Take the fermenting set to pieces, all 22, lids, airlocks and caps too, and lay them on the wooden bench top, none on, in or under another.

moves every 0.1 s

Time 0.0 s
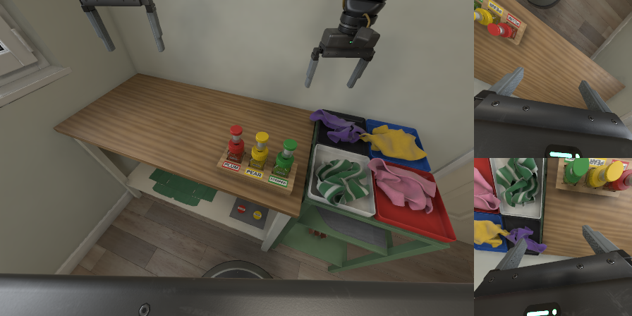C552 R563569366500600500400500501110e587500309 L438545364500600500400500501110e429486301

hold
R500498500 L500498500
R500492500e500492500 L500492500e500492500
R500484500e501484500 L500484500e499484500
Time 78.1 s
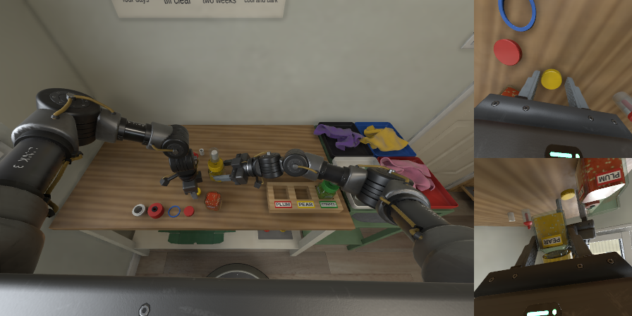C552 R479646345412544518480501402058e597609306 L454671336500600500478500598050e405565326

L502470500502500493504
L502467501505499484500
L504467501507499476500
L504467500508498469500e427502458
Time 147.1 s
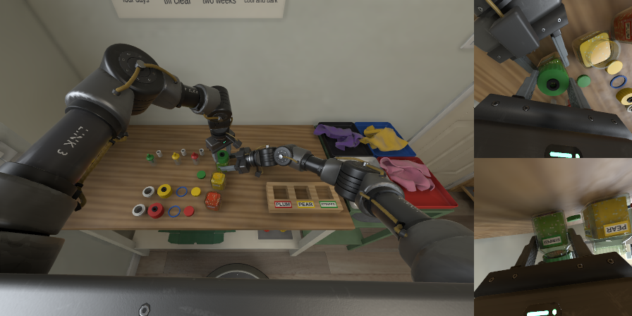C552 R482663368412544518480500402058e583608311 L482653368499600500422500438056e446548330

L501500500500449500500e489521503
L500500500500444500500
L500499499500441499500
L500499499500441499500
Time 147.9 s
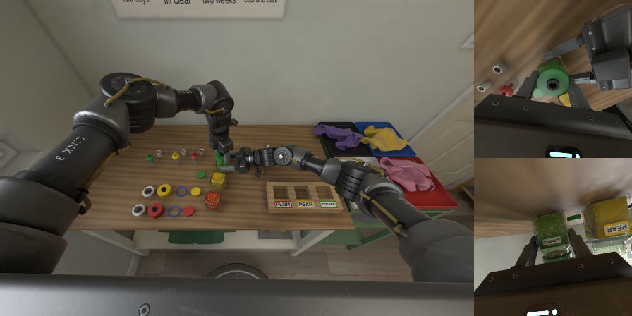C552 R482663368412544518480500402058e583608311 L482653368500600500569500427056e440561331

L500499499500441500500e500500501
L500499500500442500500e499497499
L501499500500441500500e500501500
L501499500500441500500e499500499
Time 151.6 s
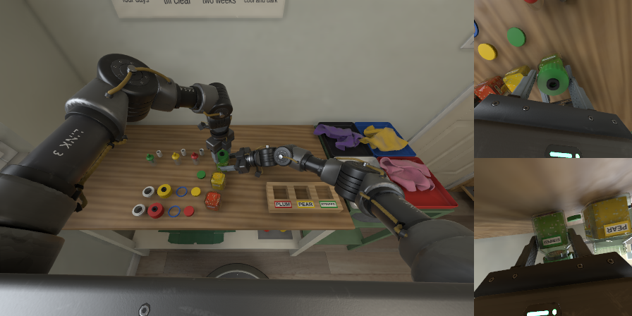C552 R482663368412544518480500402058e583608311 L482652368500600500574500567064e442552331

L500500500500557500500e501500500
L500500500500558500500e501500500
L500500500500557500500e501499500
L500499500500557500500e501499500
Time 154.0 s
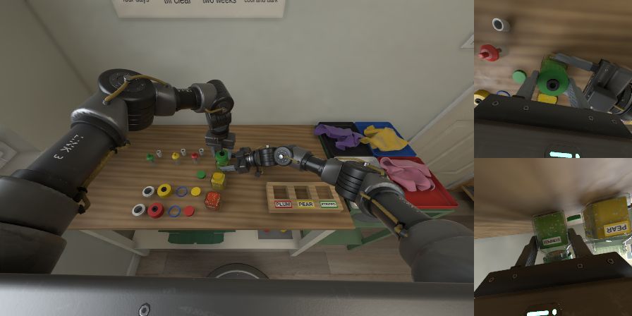C552 R483663368412544518480500402058e583608311 L482652368500600500598500481055e440558331

L500500499500443500500e497504499
L500500499500443499500
L501500499500443500500e500502500
L501500500500443500500e501500500
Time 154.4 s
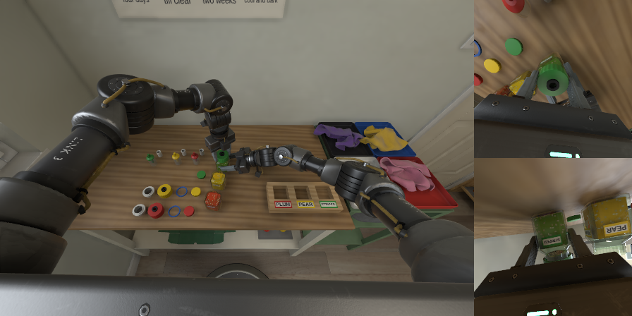C552 R482663368412544518480500402058e583608311 L482652368500600500582500558055e439561331

L501500500500444500500e501499500
L501500500500443500500e501499500
L501500500500442500500e501498499
L501500500500443500500e500500499
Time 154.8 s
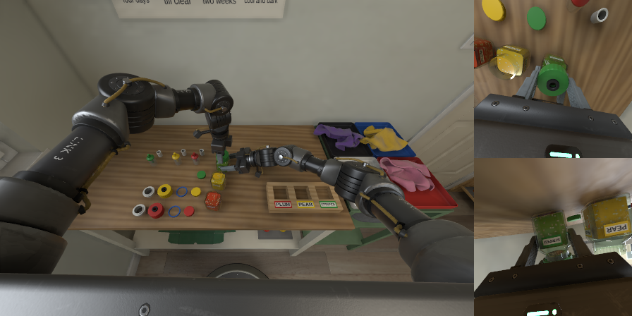C552 R483664368412544518480500402058e583608311 L482652368500600500516500599055e439560331

L501500500500443500500e500501499
L501500500500442500500e500499499
Re499497501 L500500500500443500500e500499500
L500500500500443500500e500500499
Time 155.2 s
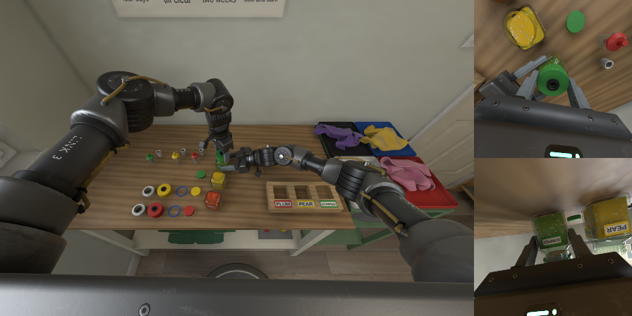C552 R483663368412544518480500402058e583608311 L482652368500600500433500574055e439560331

L500500500500444500500e501499500
L500500500500450500500
L500500500500458500500
L500498500500475500500
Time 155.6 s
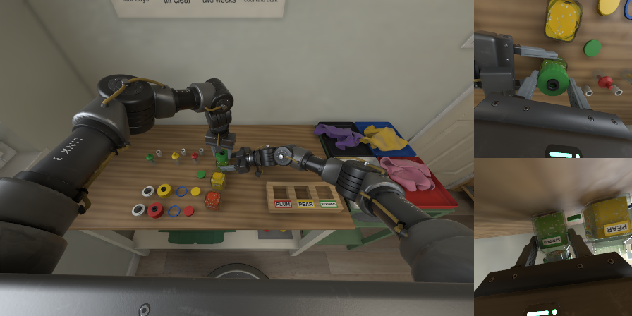C552 R482663368412544518480500402058e583608311 L482651368500600500403500523055e439561331

L500497500500490500500
hold
hold
hold
L500497500
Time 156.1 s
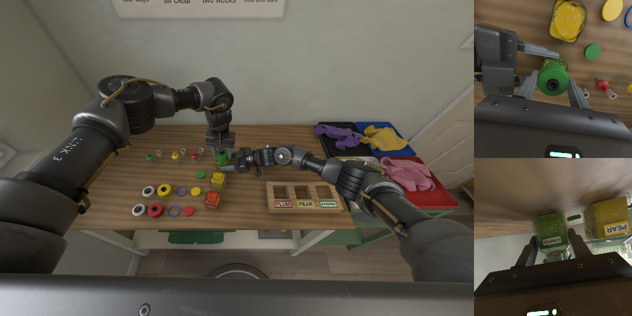C552 R482663368412544518480500402058e583608311 L482651368500600500401500514055e439561331

L499494500e499492500
L499489500e499485500
L499485500e499482501
L497484498500502500500e495483500
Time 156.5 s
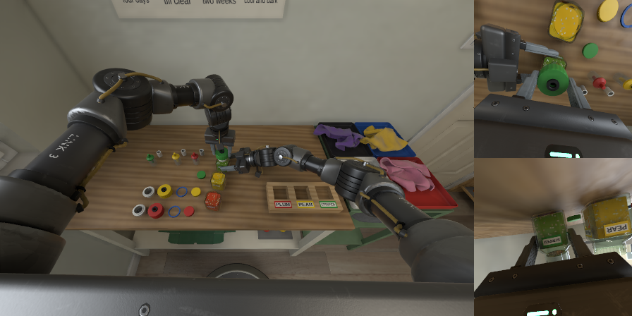C552 R482664368412544518480500402058e583608311 L482647368500600500401500514055e439557331

L492484498500504500500
L478487496500511500500
L464491493500518500500
L453498491499525500500
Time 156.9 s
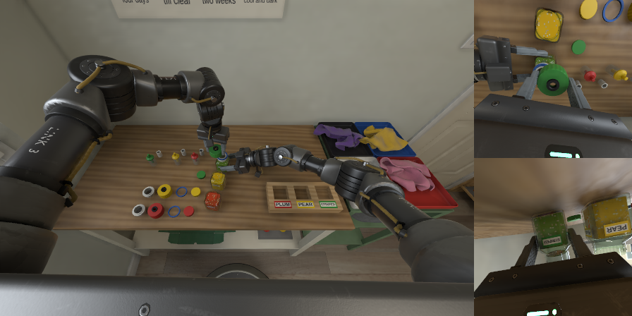C552 R482664368412544518480500402058e583608311 L474642366500600501404499528055e429551331

L448504490499528500500
L446513489499530500500e451495492
L448519490500530500500e453503491
L449523490500530500500
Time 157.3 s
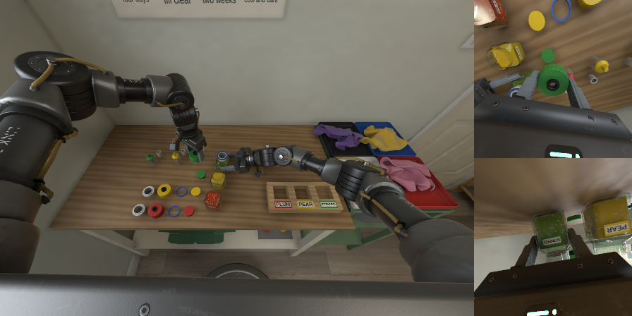C552 R482663368412544518480500402058e583608311 L456645363500600500420500560055e410550328

L450526490500529500500
L450530489500530500500
L455531491500529500500
L462534493500527500500
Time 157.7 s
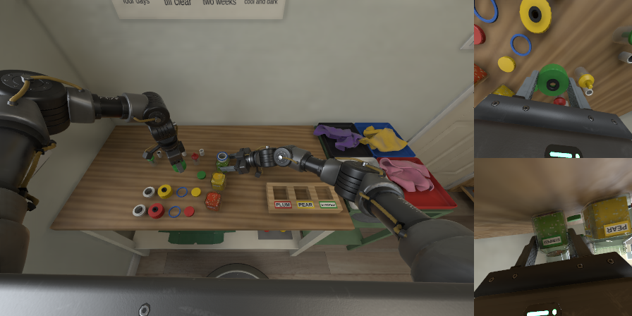C552 R483664368412544518480500402058e583608311 L434659358501600500456500590055e396556323

L472534494500522500500
L483529496501515501500
L492522498501508501500e501511500
L498514500e504505501
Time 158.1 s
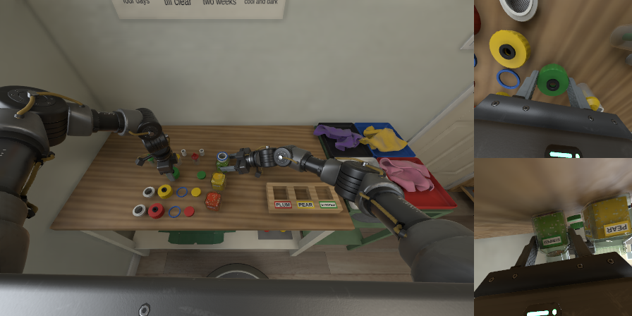C552 R483664368412544518480500402058e583608311 L426670356500600500477500597055e393562322

L500507500500501500515
L500503500500500500511
hold
hold
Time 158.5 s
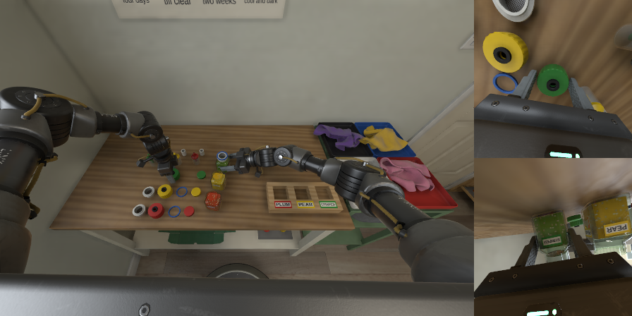C552 R482664368412544518480500402058e583608311 L425673356500600500479500598063e393563322

hold
hold
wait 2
L500495500
L500489500
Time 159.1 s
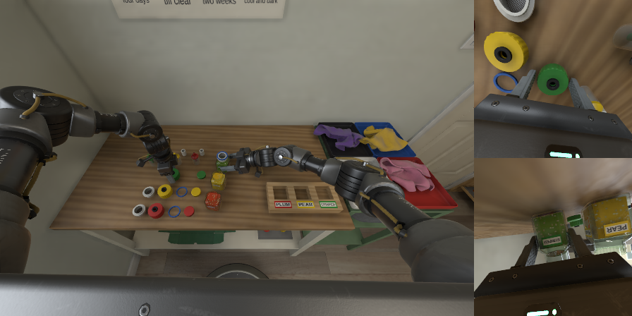C552 R482664368412544518480500402058e583608311 L425671357500600501479499598066e393562322

L502479500
L505470501500500500493
L513462503
L522461504
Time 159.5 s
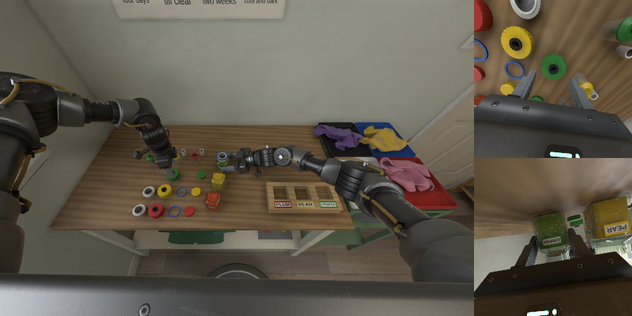C552 R483664368412544518480500402058e583608311 L429659357500600501479499598059e392555322

L533466506
L542473508499500500500e531483512
L550480510e539488514
L553486510e544493514
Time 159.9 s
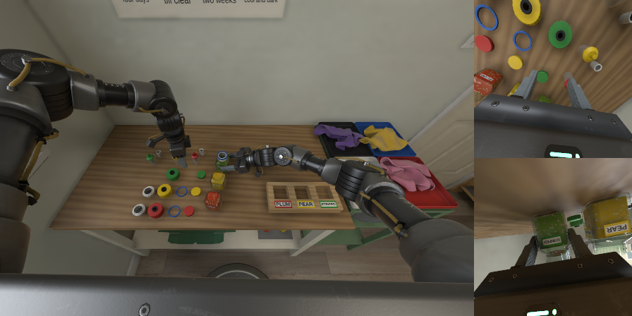C552 R482663368412544518480500402058e583608311 L446648361500600500479500598059e403548326

L554489510e545496512
L553490510
L551492510
L550495509
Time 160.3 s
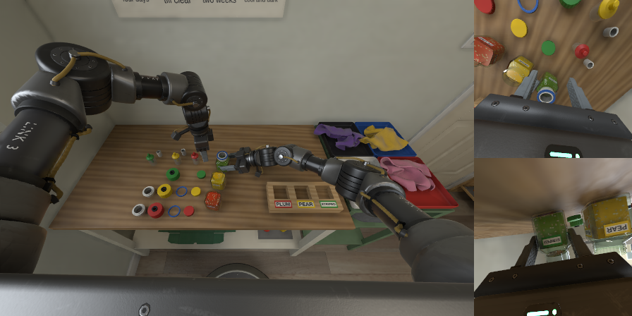C552 R482663368412544518480500402058e583608311 L465644365500600500479500598059e422547330

L544500508
L538502507500500499500
L527502505
L517502503
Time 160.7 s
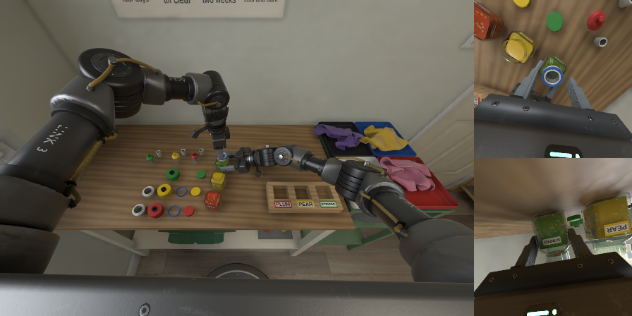C552 R482663368412544518480500402058e583608311 L480645367500600500479501598059e437549331

L508501502
hold
hold
hold
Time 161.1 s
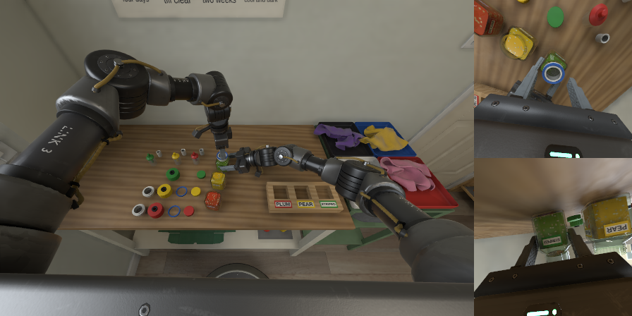C552 R482663368412544518480500402058e583608311 L482645368501600500479500598059e439550331

hold
L500500500
hold
L500500501
hold
L500500500
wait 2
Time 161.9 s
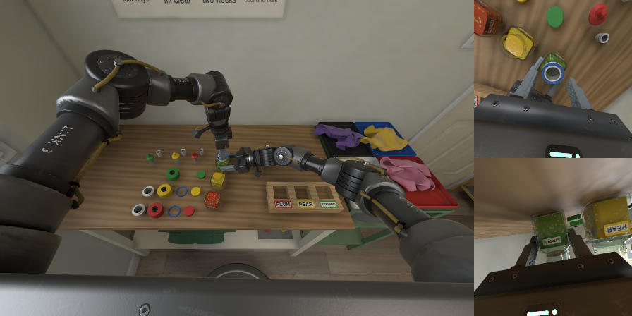C552 R482663368412544518480500402058e583608311 L482645368501600500479500598059e439550331

L500505500
L500510500500500501500
L500513500
L500512500
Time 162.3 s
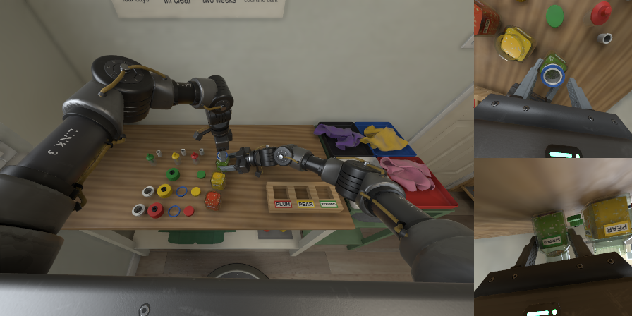C552 R482663368412544518480500402058e583608311 L482649368500600500479500598059e441552331

L499508500
hold
hold
L500499499500500500483
hold
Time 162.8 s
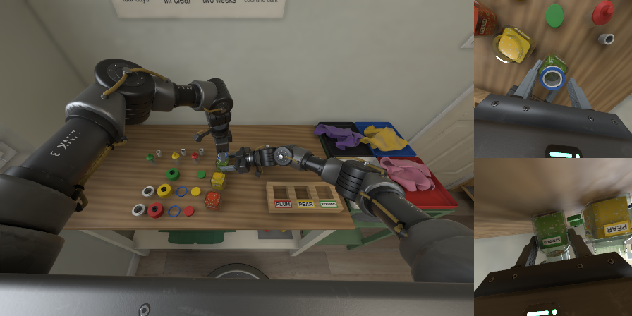C552 R482663368412544518480500402058e583608311 L482650368500600500479500598059e441554331

L500500500
hold
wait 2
L500500500
L500498500
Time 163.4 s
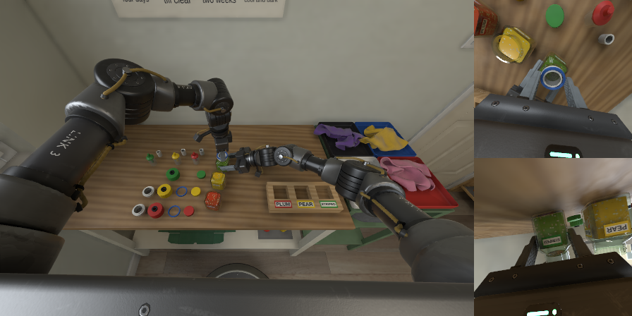C552 R482663368412544518480500402058e583608311 L482650368500600500479500598047e441554331

L500496500
L500492500e500491500
L500490500
L500490500
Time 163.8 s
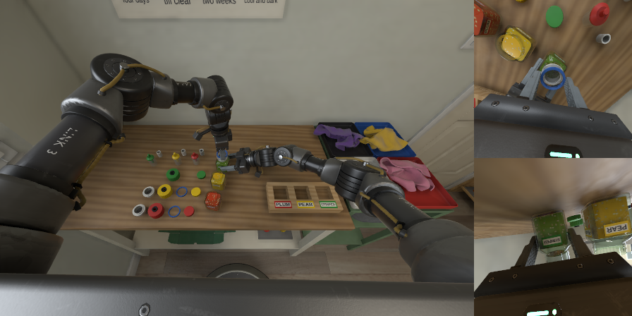C552 R482664368412544518480500402058e583608311 L482647368500600500479500598047e441551331

L500494499
hold
L500499500
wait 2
L492499498
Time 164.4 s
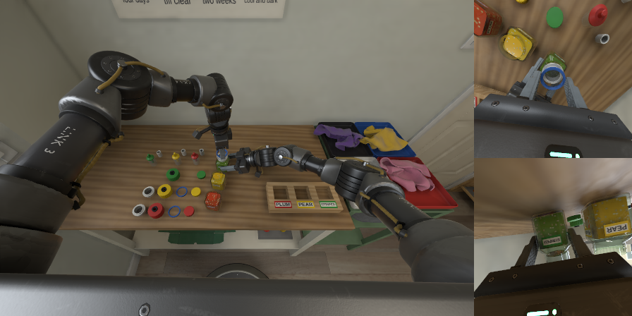C552 R482664368412544518480500402058e583608311 L482646368500600500479500598047e440550331

L482499495
L466499491
L454501488
L448509486
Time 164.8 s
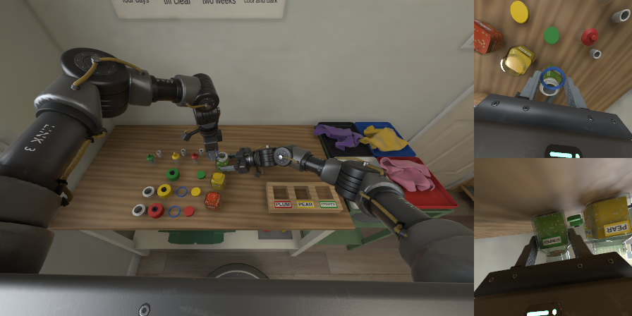C552 R482664368412544518480500402058e583608311 L470646365500600500479500598047e427549331

L448518486e452504494
L451529487
L456536489
L464542490
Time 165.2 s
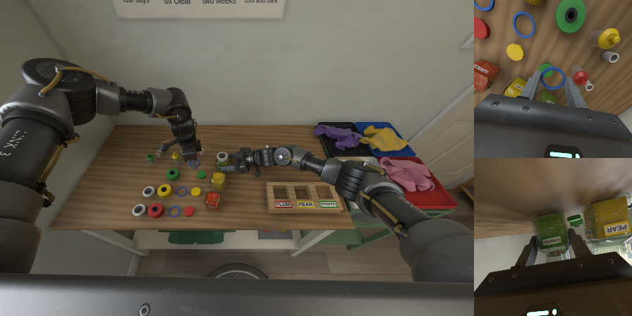C552 R482663368412544518480500402058e583608311 L450656360500600500479500598047e410554328

L472541492
L482535495
L492526498
L498516499
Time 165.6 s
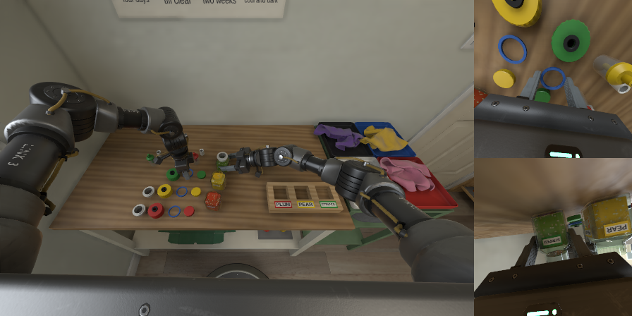C552 R483663368412544518480500402058e583608311 L442670357500600500479500598047e405564326

L500509500500500500515
L500504500500500500510
hold
hold
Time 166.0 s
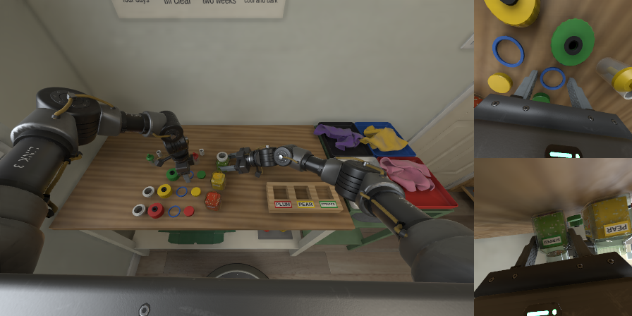C552 R482663368412544518480500402058e583608311 L442674357500600500479500598059e405566326

hold
hold
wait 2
L500494500
L500487500e499487501
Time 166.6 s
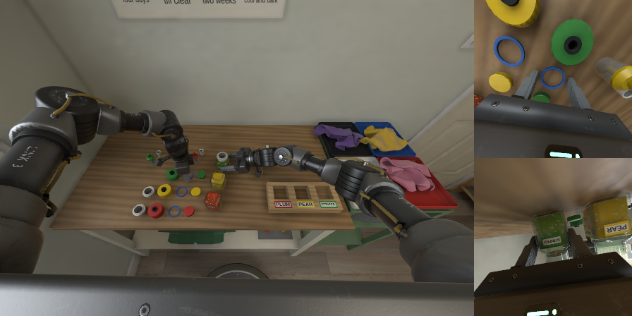C552 R482663368412544518480500402058e583608311 L442672358500600500479500598057e405565326

L503476500
L507466501500500500503
L517459504
L527457507
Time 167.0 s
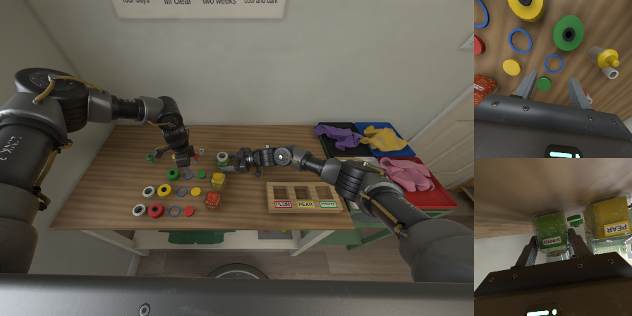C552 R482664368412544518480500402058e583608311 L445660358500600500478500598060e405556327

L540462510
L548468513
L552478514e549488508
L552485514e553491506
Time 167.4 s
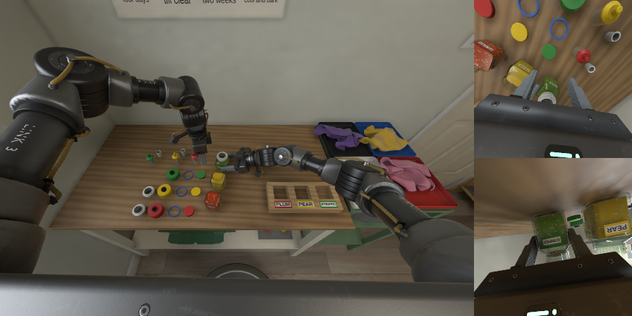C552 R482663368412544518480500402058e583607311 L465646364500600500478500598060e420548330

L547494512e549501504
L542498511e544504502
L531502507e534508500
L520502505e521505500
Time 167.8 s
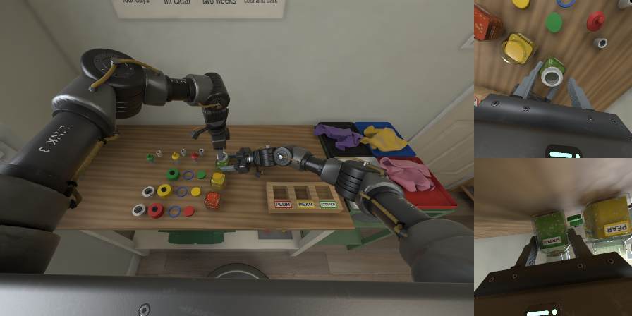C552 R482663368412544518480500402058e583608311 L480646368500600500478500598060e438549331

L510501502
hold
hold
hold
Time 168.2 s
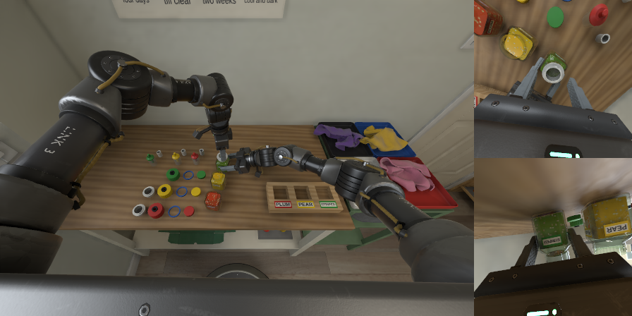C552 R482664368412544518480500402058e583608311 L482646368500600500478500598060e441550331

hold
L499505501
L499511501
L499515500
L500513500
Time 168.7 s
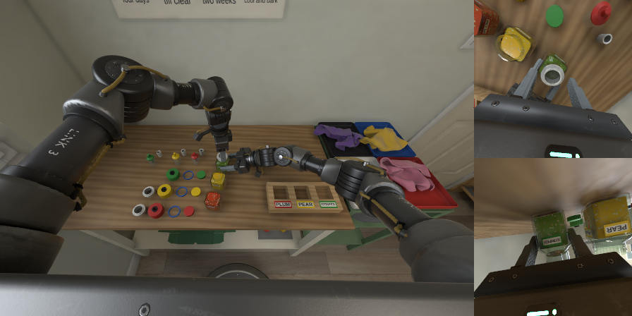C552 R482664368412544518480500402058e583608311 L482649368500600500479500598060e441553331

L500508500
hold
hold
R500501500500500500515 L500500500500500500482
hold
